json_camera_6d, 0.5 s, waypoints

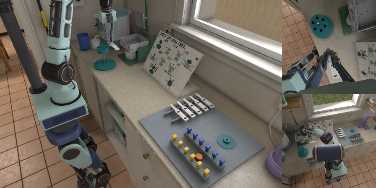R -205 -356 1292, 1 78 62, 87 -31 38, 13. Base. Camera 793, 0 -78 -63
{"arm": {"position": [-0.205, -0.356, 1.292], "rotation": [-0.491, -0.540, 0.683, 0.871, -0.310, 0.381], "gripper": 0.013}, "base": [0.000, 0.000, 0.000]}

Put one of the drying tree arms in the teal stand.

{"arm": {"position": [-0.259, -0.391, 1.350], "rotation": [-0.484, -0.548, 0.682, 0.875, -0.307, 0.374], "gripper": 0.000}, "base": [0.000, 0.000, 0.000]}
